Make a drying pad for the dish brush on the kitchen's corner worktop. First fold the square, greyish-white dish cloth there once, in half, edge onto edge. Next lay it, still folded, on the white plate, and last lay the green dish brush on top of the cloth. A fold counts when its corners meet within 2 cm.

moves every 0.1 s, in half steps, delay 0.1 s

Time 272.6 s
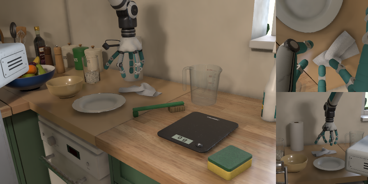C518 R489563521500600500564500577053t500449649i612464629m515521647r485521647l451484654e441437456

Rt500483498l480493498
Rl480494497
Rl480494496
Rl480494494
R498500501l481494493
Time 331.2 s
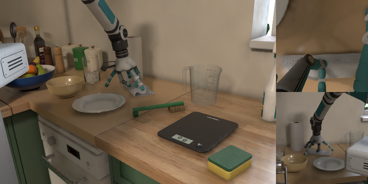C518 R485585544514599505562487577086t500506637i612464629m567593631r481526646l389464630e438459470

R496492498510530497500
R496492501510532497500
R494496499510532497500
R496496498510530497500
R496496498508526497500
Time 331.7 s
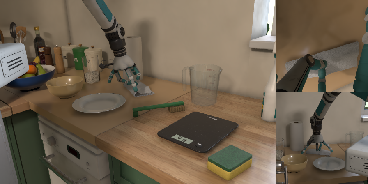C518 R484584544518598510581480555086t500506637i612464629m567593631r481526646l389464630e436456470

R497494500506520498500
hold
R500498497502504499500
hold
R499498498500500500500
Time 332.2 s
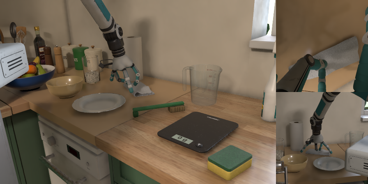C518 R484584544520597511586477546086t500506637i612464629m567593631r481526646l389464630e436455470

Rt500490508r499502500
Rt500480510
hold
hold
hold
hold
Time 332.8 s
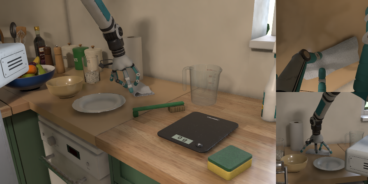C518 R484584544520597511586477546093t500486647i612464629m567593631r480528646l389464630e436455470

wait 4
R498508497
R496518498
R497520500
R499514498
R498512497
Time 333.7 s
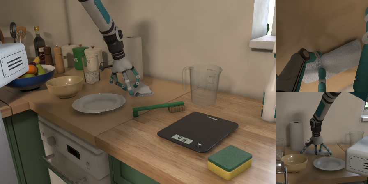C518 R483587545520597511586477546093t500486647i612464629m567593631r480528646l389464630e436458471

R498510497
hold
Rt500497502
Rt500494504
Rt500492505
Rt500506500
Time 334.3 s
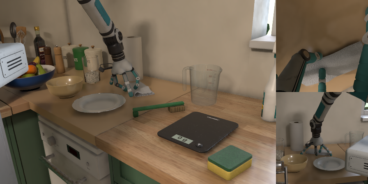C518 R483588544520597511586477546092t500488646i612464629m567593631r480529647l389464630e436458471

Rt500524486
hold
hold
hold
hold
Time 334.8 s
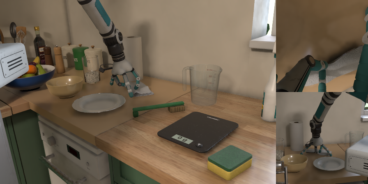C518 R483589544520597511586477546091t500510633i612464629m567593631r479530647l389464630e436459471

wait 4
Rt500503497r504492502
Rt500501499
Rt500499500
Rr505493501
Rr505493501
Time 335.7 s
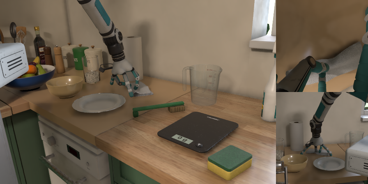C518 R484589544521597511586477546090t500511632i612464629m567593631r481527649l389464630e436458471

Rr505492500
Rr507490498
Rr508489497
Rr508488497
Rr508488496
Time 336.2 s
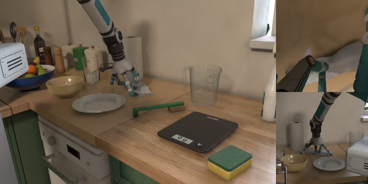C518 R484588545521597511586476546086t500511632i612464629m567593631r484522651l389464630e436458471

Rr507489496
hold
hold
hold
hold
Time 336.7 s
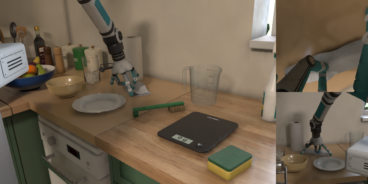C518 R484588545521597511586476546079t500511632i612464629m567593631r491514648l389464630e436458471

R497496495
R495486496
R488476501
R482470503
R487476502
hold
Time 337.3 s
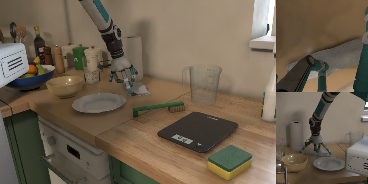C518 R481584545520597511586477546077t500510632i612464629m567593631r491512648l389464630e434454470

hold
hold
Rt500480514r495507500
Rt500476514
Rr495507500
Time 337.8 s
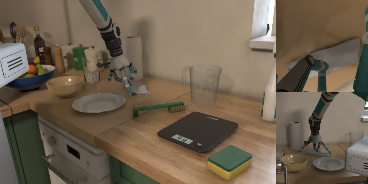C518 R481583545520597511586477546076t500507635i612464629m567593631r490513648l389464630e434454470

Rr495507499
Rt500497501r495507499
Rr495507499
Rr495507500
hold
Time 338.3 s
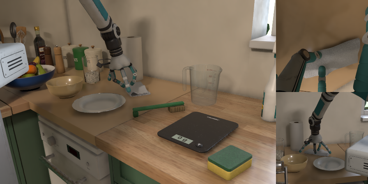C518 R481583545520597511586477546089t500486647i612464629m567593631r483524646l389464630e434454470

hold
Rr499501500
hold
hold
R494508502500508500500
R489516505500514500500
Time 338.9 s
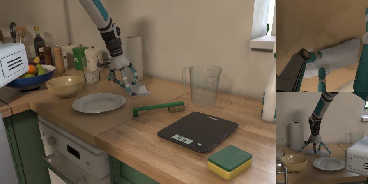C518 R481584545520597510587477544093t500486647i612464629m567593631r480528647l389464630e434455471

R489520505500512500500
R495518503500506500500
R497516500
R499512498
Rt500498501
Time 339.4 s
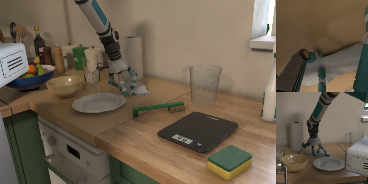C518 R479588546520597509589478539092t500488646i612464629m567593631r479528647l389464630e434459472

Rt500496502
Rt500494503
Rt500492504
Rt500506500
Rt500517494
hold
R500502497
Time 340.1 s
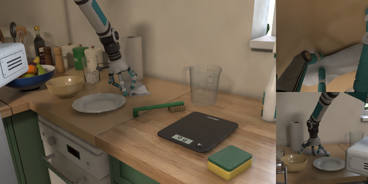C518 R479589547520597509589478539086t500497643i612464629m567593631r479529647l389464630e434460473

hold
R498500497500502500500
hold
hold
hold
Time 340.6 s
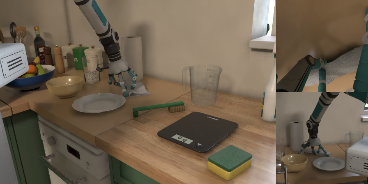C518 R479589547521597509589477539087t500503640i612464629m567593631r479530647l389464630e434459473

hold
Rt500503496
hold
Rt500502497
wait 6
Rr504493502
hold
hold
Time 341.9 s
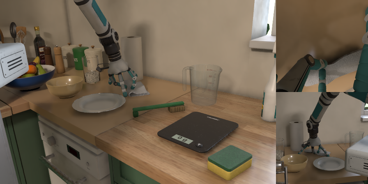C518 R479589547521597509589477538088t500505637i612464629m567593631r480529648l389464630e434459473

Rr505493501
Rr504493501
Rr505493501
Rr506491499
Rr507490498
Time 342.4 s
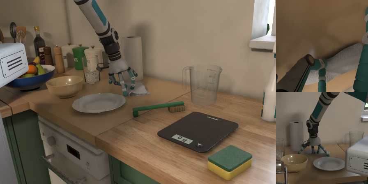C518 R479588547522597509589476538085t500506637i612464629m567593631r482526652l389464630e433459473

Rr508489497
Rr508489497
Rr508488496
Rr508488496
Rr508488496
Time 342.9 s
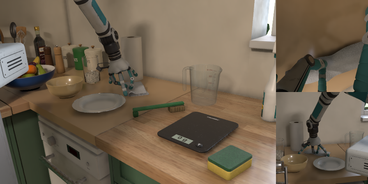C518 R480588547522597509589476538079t500506637i612464629m567593631r488519650l389464630e433459473

Rr507488495
Rr507488495
hold
hold
R497500495
R497492495
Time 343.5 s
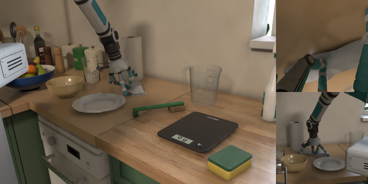C518 R480588547522597509589477538073t500505637i612464629m567593631r493512648l389464630e433459473

R497484495
R498476497
R499474498t500501499
R500478497
hold
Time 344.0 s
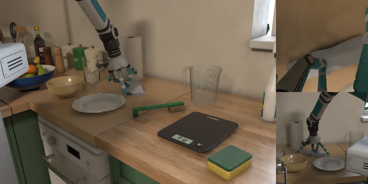C518 R479584547521597509589477539072t500504638i612464629m567593631r493511648l389464630e433455471

hold
hold
R499498498
Rt500508493i499500500m502502498r494506500l504501504
Rt500512487i488504509l514505511
Ri484505512r494507501l517506512
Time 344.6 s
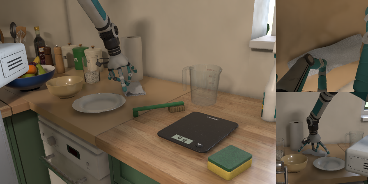C518 R479583546521597509590478539076t500507635i611464630m568593631r491513648l391464631e433455471

Rt500506493i483506511r488516506l518506511
Ri482506510r488516505l516505508
Ri485505507r488517504l513504506
Ri487504505r488517502l510503503
Ri491503503r488517501l508502502
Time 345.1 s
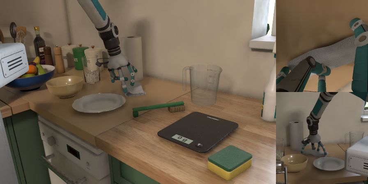C518 R479583546521597509590478539099t500516625i586472645m569594630r476532654l415472646e433455471

Ri493502501r488517500l506502501
Ri494502501r487517498l506502501
Ri494502500r487517497l506502500
Ri494502500r488517495l506502500
Ri494502500r488517494l506502500
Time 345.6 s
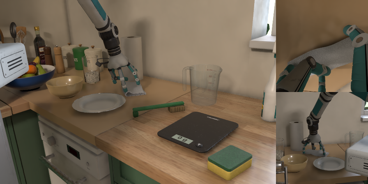C518 R479583546521597509590478539121t500516625i575476647m569594630r457558653l425476647e433455471

R502496499i494502499r488516493l506502499
R510490500i494502499r489516492l506502499
R522484504r491513492
R537482508499508506500r492511492
R549484510496516512500r493510492
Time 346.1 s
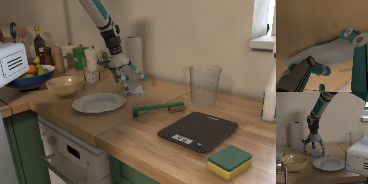C518 R482581547520598508590478538139t500516625i566478647m569594630r441581642l434478647e435456471

R549492510496520518500r493510491
R545498507495522521500r493509491
R540504508495522521500r495507493
R536508506496522518500
R524516503496514512500
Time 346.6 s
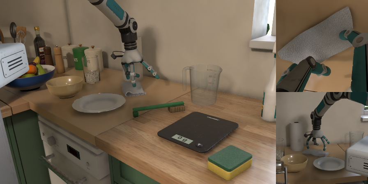C518 R493580550506600502597494522149t500516625i566479646m569594630r432593631l434478646e443470471

R513518501499508506500
R506518501
R502516499
R500516497500500500500
R500514497
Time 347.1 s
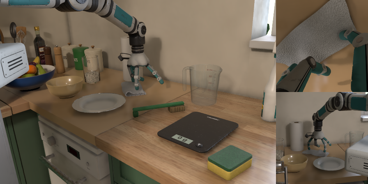C518 R497586551500600500599500515151t500516625i566479646m569594630r431595630l434478646e446486471

hold
hold
hold
hold
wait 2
R498500494500494500500
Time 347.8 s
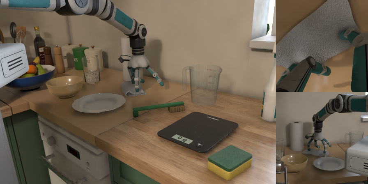C518 R498587551500600500599500515151t500516625i566478646m569594630r431595630l434478646e446487471

R499500488500488500500
R498500484500482500500
R498498480500478500500
R498500477500476500500
R499500478500476500500
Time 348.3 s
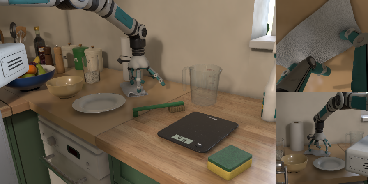C518 R498587547499600500595501531151t500516625i567479646m569594630r431595630l434478646e447481470

R498500484500482500500
R496498488500488500500
hold
hold
hold
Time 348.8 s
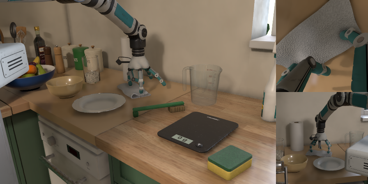C518 R497587545499600500592501540151t500516625i567479646m569594630r431595630l435478646e447478470

R498500494500494497500
R499500491502488499500
R498498487500484500500
R497500482500480500500
R498500480500476500500
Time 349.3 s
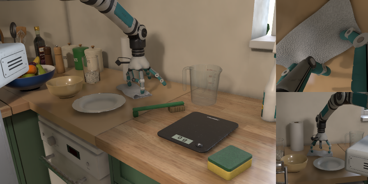C518 R497587543500600500587500550151t500516625i567479646m569594630r431595630l435478646e447475469

R499498478500474500500
R498500480500476500500
R497500482500480500500
R498498487500486500500
R499500488500490500500
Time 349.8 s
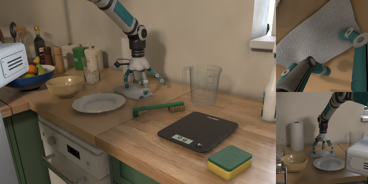C518 R497587538499600500576501565151t500516625i567479646m569594630r431595630l435478646e448470468

hold
hold
hold
Ri503498500l495499500
hold
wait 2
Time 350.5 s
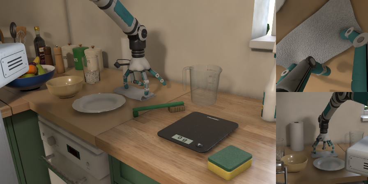C518 R497587538499600499574501567151t500516625i568478646m569594630r431595630l432477646e448470468

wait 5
R499486498
R496474498
R486470488
R475474479
R473480475
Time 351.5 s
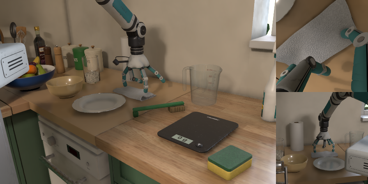C518 R495582535499600500574501567151t500516625i570477646m569594630r431595630l430477646e446463466

R475490479
R485496486
hold
hold
Rt500489512i489504500m497496504r500499500l511504500
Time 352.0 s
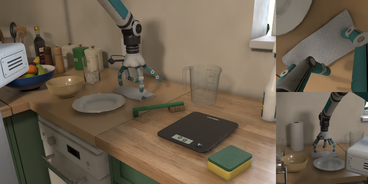C518 R492581533499600500574501567151t500516625i570477646m569594630r431595630l430477646e445458465

Rt500473520i482506501m491488510r508488510l518506501
Rt500483509i483506500m489485512r511485512l517506500
Rt500486503m489485511r511485511
Rt500485502m488484509r512484510
Rt500481505m488484508r512484508
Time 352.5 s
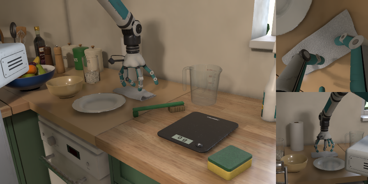C518 R492581533499600499574501567117t500491640i552484646m556576644r443578643l448483646e445458465

Rt500479506m488484507r512484507l501500500
Rt500478504m488483504r512483505
Rt500477503m488483504r512483504
Rm488483502r512483502
Rm488484501r512483501
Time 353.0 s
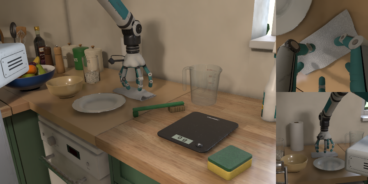C518 R492581533499600499574501567101t500460646i551484646m539554651r460555651l449483646e445458465

Rm488484500r511485500
Rm500501498r501499498
Rm488484497r512484497
Rm491488499r508489500
Rm493489500r507491501
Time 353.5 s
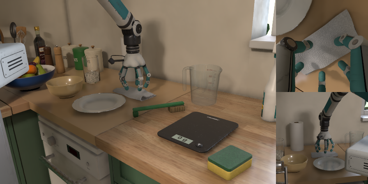C518 R492581533499600499574501567068t500455647i551484646m523532650r476533650l449483646e445458465

Rm493490499r507491500
Rm492489498r508489499
Rm492489498r508489498
Rm492489497r508489497
Rr507490497
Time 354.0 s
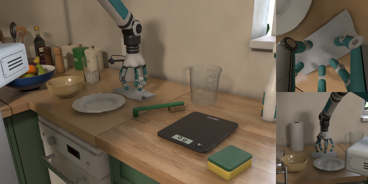C518 R492581533499600499574501567046t500455647i551484646m513518648r486520649l449483646e445458465

hold
hold
hold
R491498491507500493500
R484500484512500486500
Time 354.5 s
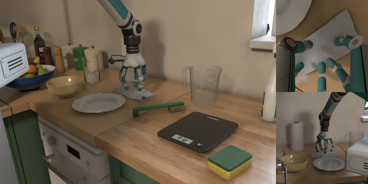C518 R491582532501600501574498567036t500455647i551484646m510514647r491513647l449483646e445456465

R480504480514502482500
R480510480514502482500
R486514488509500489500
R494514495504500495500
R499514498
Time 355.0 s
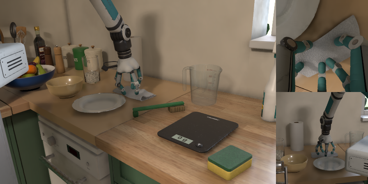C518 R488585529513599511574483566036t500455647i551484646m510514647r491513647l449483646e441449463

R500512497
R500508497
hold
R499500498
hold
Ri489503500l510503500
